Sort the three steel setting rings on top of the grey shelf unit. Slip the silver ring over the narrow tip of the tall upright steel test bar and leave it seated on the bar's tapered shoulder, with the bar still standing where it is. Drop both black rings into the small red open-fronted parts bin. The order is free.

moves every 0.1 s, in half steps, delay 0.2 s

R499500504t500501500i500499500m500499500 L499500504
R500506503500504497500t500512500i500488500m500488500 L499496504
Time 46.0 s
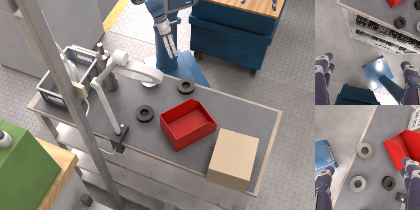C556 R501810533532591475503473404126t500425646i512574647m488574647e451742628 L603791579479592467403484516126t500575645i512426647m488426647e581744678

R506522499499508494500t500506502i500496501m500496501
R512540497500516490500t500515504i500489503m500489503
R516554495499524484500t500501499i500497499m500497499
R518558496499530482500t500499498i500499499m500499499
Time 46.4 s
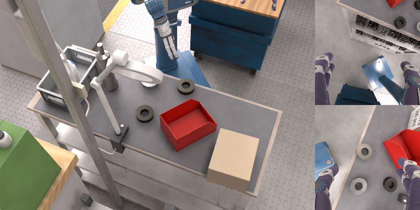C556 R502813533534590474499473404117t500433647i512567648m488567648e451742628 L603791579479592467403484515126t500575645i512426647m488426647e581744678

R517556498500534480500t500496497i500501498m500501498
R514550498502534481500t500501499i500502499m500502499
R513546500502532481500t500513502i500490501m500490501
R511544498502534481500t500502500i500500499m500500499 L498498506
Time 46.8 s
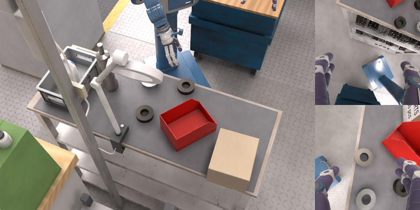C556 R506825531538586466474475407112t500434646i512564647m488564647e453743626 L604791579479592467403484515126t500575645i512426647m488426647e581744678

R508542499503534482500t500511501i500492501m500492501
R508540499506534482500t500495498i500503499m500503499
R510538500506534482500
R508536499505534484500
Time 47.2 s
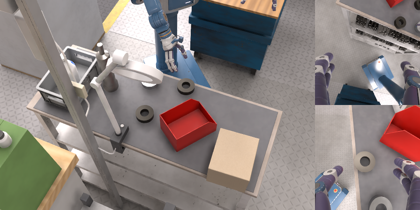C556 R509835530540582459449482416098t500444647i512558647m488558647e456744624 L603791579479592467403484515126t500575645i512426647m488426647e581744678

R507538500505534486500
R509540502507534488500t500499500
R510540503507532488500
R508534503506526489500
